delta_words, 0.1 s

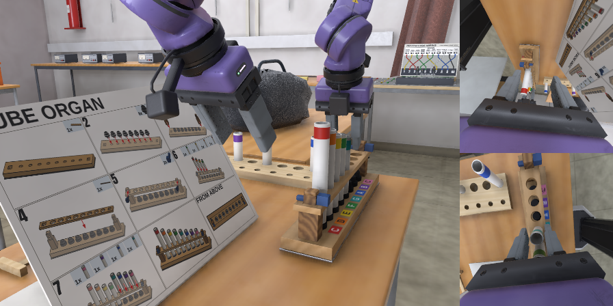R 221 187 748, 14 95 27, 89 0 -46, 34. L 14 114 498, 37 82 44, -77 0 64, 62. Base. Camera 330, -1 27 96, 100 2 0

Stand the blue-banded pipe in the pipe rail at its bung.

R left 2 up 30 away 7 tipnear 1 tipleft 1 L right 0 B500500500
